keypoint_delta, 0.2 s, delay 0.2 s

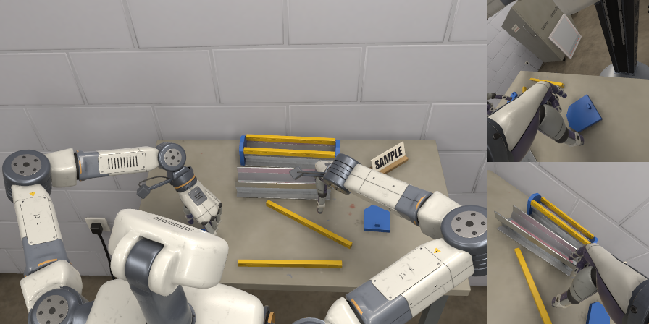R 113 1083 886, -14 99 0, 2 0 100, 60, tips 15 -5 124, 15 98 126, 6 44 74, -10 40 66, -21 39 60. L -189 1111 801, 0 100 0, -70 0 71, 61, tips 15 5 124, 15 -98 125, 6 -43 74, -10 -40 66, -21 -39 59. Camera 1155, -6 73 68, 100 8 0

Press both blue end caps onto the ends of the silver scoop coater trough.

R532477493561503499491503494t500500499i500500500m500500500r500500500l501500499 L500500500t500500500i500500500m500500500r500500500l500500500
